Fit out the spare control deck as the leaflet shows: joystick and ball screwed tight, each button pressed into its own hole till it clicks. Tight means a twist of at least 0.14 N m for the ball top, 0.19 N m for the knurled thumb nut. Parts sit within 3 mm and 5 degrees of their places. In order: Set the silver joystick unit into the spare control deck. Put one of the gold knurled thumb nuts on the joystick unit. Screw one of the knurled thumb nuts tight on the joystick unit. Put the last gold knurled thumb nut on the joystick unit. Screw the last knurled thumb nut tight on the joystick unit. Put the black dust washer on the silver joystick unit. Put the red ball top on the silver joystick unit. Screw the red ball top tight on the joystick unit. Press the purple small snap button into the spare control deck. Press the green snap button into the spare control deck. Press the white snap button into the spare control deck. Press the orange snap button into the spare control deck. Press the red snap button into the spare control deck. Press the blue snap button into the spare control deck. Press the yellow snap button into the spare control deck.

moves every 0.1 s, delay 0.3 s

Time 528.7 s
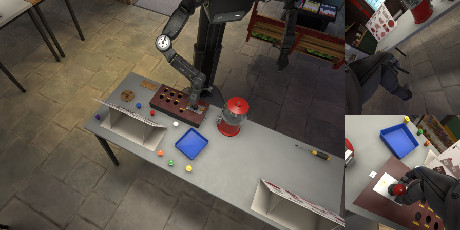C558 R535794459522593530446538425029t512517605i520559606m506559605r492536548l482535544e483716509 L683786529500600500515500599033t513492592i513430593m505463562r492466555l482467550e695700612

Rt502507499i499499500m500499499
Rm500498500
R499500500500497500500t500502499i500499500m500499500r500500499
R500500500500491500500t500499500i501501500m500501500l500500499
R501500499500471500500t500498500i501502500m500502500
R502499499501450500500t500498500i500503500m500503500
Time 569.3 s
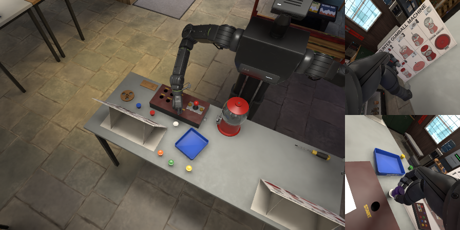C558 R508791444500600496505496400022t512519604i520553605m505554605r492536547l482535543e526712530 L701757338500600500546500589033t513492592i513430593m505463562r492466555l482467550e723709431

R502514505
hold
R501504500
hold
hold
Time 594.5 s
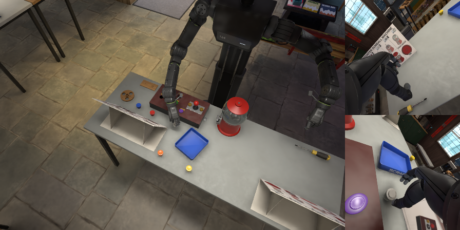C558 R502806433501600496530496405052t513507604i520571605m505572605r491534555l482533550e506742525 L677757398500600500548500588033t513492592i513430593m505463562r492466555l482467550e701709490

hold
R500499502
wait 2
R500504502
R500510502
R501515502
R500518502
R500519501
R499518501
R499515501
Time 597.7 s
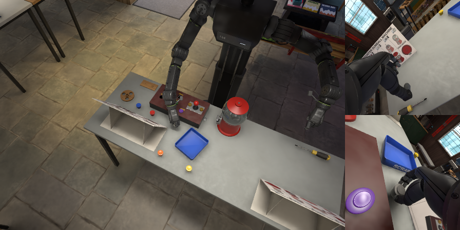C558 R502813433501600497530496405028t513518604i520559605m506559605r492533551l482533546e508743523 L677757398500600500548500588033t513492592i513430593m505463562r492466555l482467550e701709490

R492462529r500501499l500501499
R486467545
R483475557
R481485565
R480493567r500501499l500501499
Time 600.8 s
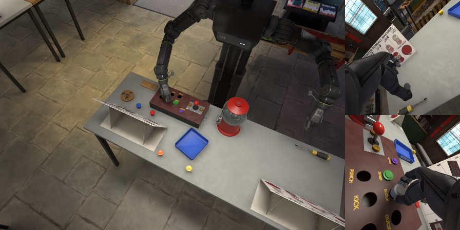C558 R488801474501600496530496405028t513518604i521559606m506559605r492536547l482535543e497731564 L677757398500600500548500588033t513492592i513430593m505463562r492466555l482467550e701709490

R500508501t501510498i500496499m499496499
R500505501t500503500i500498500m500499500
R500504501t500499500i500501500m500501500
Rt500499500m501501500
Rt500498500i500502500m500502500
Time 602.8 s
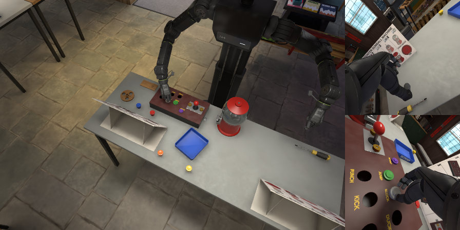C558 R488801475501600496530496405017t513523605i520552606m506553605r492534555l482533550e497731564 L677757398500600500548500588033t513492592i513430593m505463562r492466555l482467550e701709490

Rt500505500i499495500m500494500
Rt500505500m500495500
R500501501t500505500
R500503501t500505500
R499504501t500505498i500498499m499498498
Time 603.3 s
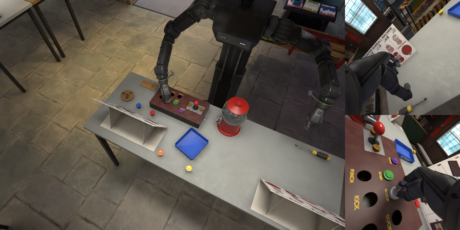C558 R488801475501600496530496405002t513530605i520544606m506545606r492534555l482533550e496731564 L677757398500600500548500588033t513492592i513430593m505463562r492466555l482467550e701709490

R499505501t501507498i500497499m499497498r500500499l500500499
R500505501t501509497i499496499m499496498r500501498l500500498
R500505501t502516494i498494498m500493497r500500497
R500505501t502514494l501500498
R500506500t501511496i499495498m500495498r500500498l501500498
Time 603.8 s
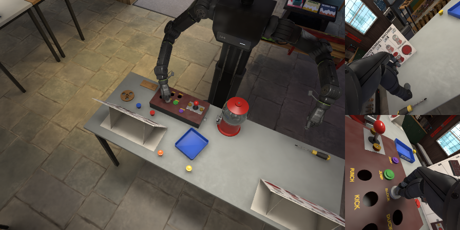C558 R488802475501600496530496405000t512534605i520540605m505542605r492534555l482533550e497731563 L677757398500600500548500588033t513492592i513430593m505463562r492466555l482467550e701709490

R501506500t501509497i499497499m499497498r500500498
R501506500r500500498l500500498
Rr500501498
Rt501511496i499496498m499496498l500501499
Ri499495498l500501499
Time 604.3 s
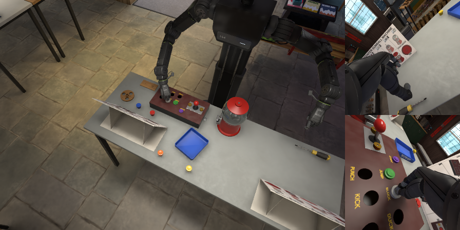C558 R488803475501600496530496405000t513535604i520540605m506540605r492534551l483533546e497732563 L677757399500600500548500588033t513492592i513430593m505463562r492466555l482467550e701709490

Rt502513495m499495497r499501499
Rt502514494i498494497m499494496r499501498l500501499
hold
Rm499494497l500501499
R501505499r500501499
R501501499
R501496499l500500499
R500487499
R500479500t502512495i498495498m500495497
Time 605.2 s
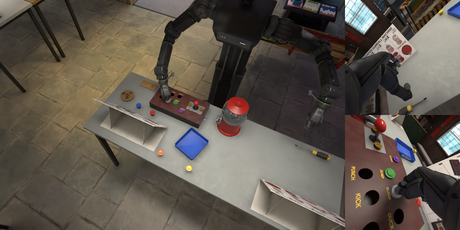C558 R488803475501600497530497405000t512536604i520540605m504540604r491536548l482535543e497732563 L677757399500600500548500588033t513492592i513430593m505463562r492466555l482467550e701709490

R501475504500502500500t501505498i499500500m501500499r500500501l500500501
R503475508501503500500t501499500i500503500m501504500r500498505l500499503
R505475513502505500500t500489501i501512501m501513501l500499505
R506474517502506501500t500495501i501505500m500506501
R507476519502506500500t500491501i500508500m500508501r500500502
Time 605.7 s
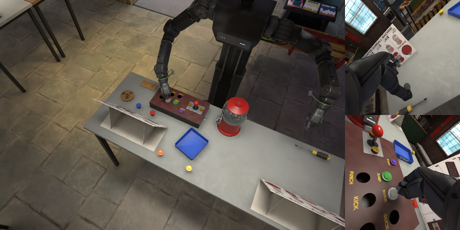C558 R488798475501600497529497404000t512537604i519542605m505541604r491536548l481535543e496730565 L677757398500600500548500588033t513492592i513430593m505463562r492466555l482467550e701709490

R506479518502505500500t500489500i500510500m500510500r500500502l500500501
R505484514t500484500i500515500m500515500l500500501
R504489510501502500500t500482500i500517500m500517500r500500502
Ri500512500m500512500l501500501
R501498503500501500500m500507500
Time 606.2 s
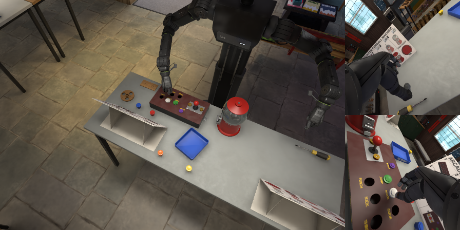C558 R491788481500600499522499402019t513524605i520556606m505556605r491534553l481534548e495724573 L677757398500600500548500588033t513492592i513430593m505463562r492466555l482467550e701709490

hold
Rr500499501l500499501
hold
hold
B501499499
B504496492
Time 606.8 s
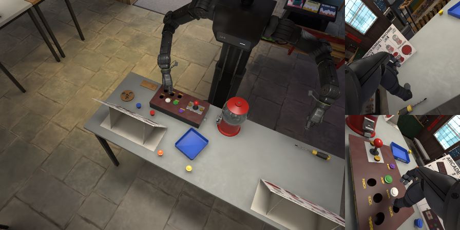C558 R491787483500600500520500402050t513508605i520570606m505571605r492534556l482533550e495722576 L677757398500600500548500588033t513492592i513430593m505463562r492466555l482467550e701709490

B509490480
B515483467
B521477455
B526471444
B530466435
B533462428
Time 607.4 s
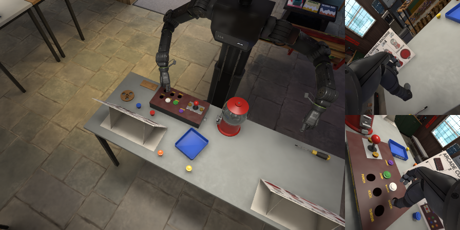C558 R485786488499600499515500401050t513508605i520570606m505571605r492533556l482533550e493722580 L667757393499600500552500585033t513492592i513430593m505463562r492466555l482467550e694709484

B534459423
B535457421
B536457420
B535459422
B533461426
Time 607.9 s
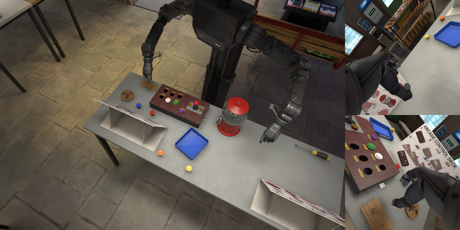C558 R455787510500600500491500400050t513508605i520570606m505571605r492533556l482533550e485722598 L608757376500600501571500570033t513492592i513430593m505463562r492466555l482467550e658709457

B530464432
B527469440
B523474450
B518480461
B512487474
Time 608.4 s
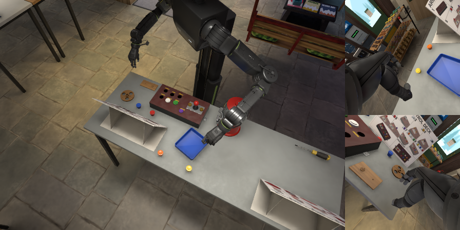C558 R428787545500600500465500406050t513508605i520570606m505571605r492533556l482533550e482722622 L539757374500600501587500548033t513492592i513430593m505463562r492466555l482467550e610709439

B506494487
hold
hold
hold
hold
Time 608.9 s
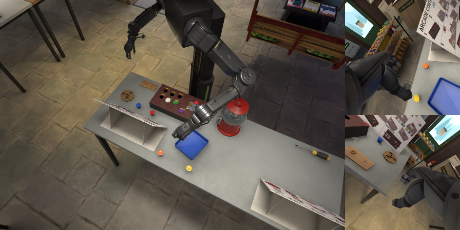C558 R420787564500600499453499412050t513508605i520570606m505571605r492533556l482533550e483722632 L509756380500600500593500537033t513492592i513430593m505463562r492466555l482467550e587709435

hold
hold
hold
hold
hold
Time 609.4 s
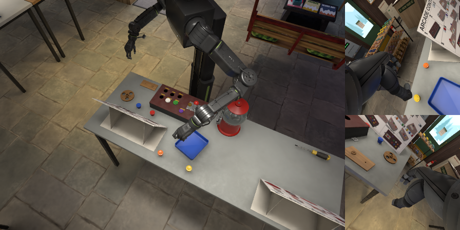C558 R421787563500600500453500412050t513508605i520570606m505571605r492533556l482533550e483722632 L510757380500600500593500537033t513492592i513430593m505463562r492466555l482467550e587709435

Lt500501501i500499502m500500501
Lt501504507i501494508m500499513
Lt501510511i503487511m499484533
Lt500515510i506485509m500464540
Lt501513505i505489504m501455528
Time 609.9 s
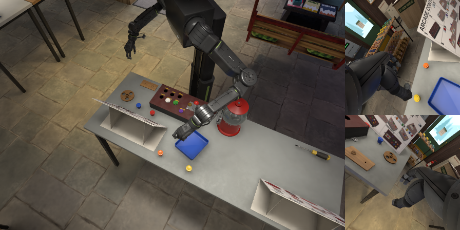C558 R421787563500600500453500412050t513508605i520570606m505571605r492533556l482533550e483722632 L510757380500600500593500537033t513492592i512429593m505463562r492466555l482467550e587709435

Lt500507501i505496501m501465511
Lt499503499i502499500m501478501
hold
hold
L496506501t500497501i500501501m500500499e495509501
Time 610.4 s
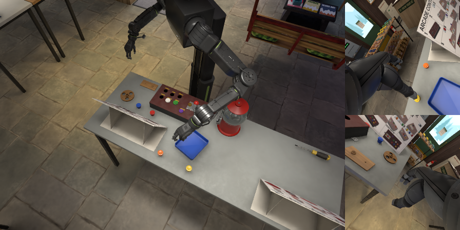C558 R421787563500600500453500412050t513508605i520570606m505571605r492533556l482533550e483722632 L509757380500600500593500537080t514509604i519411604m505420606r492466555l482467550e587709435

L490514501t500489501i500507501m500507499e489518501
L483524501500501501500t500484501i500512501m500512500e484521499
L476533501499502501500i500513500m500513500e481520495
L471541501499502501500t500496500i500511500m500512500e477519492
L467547502499503501500t500497500i500505500m500505500
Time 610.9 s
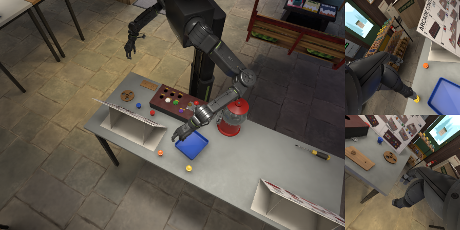C558 R421787563500600500453500412050t513508605i520570606m505571605r492533556l482533550e483722632 L509758380500600501593500537080t513506604i519414605m505413605r492466555l482467550e586711435

L464551503t500496500i500501500m500501500
L463552504499503501500r500500499l500500499
L462553504499503502500t500499500i500501500m500501500r500500501l501500500
L462552504t500501500m500502500
L465551504499502502500r500500501
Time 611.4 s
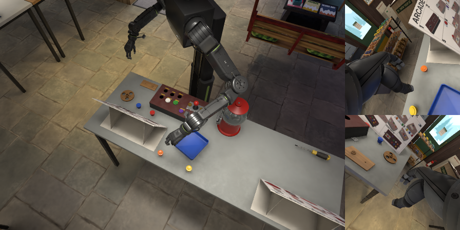C558 R421787563500600500453500412050t513508605i520570606m505571605r492533556l482533550e483722632 L498774380499600500594501534053t513493605i519428605m505427605r492466555l482467550e577719432

L469548503499502501500
L475542503499502501500t500501500
L482536503499502501500
L488527502
L494520502
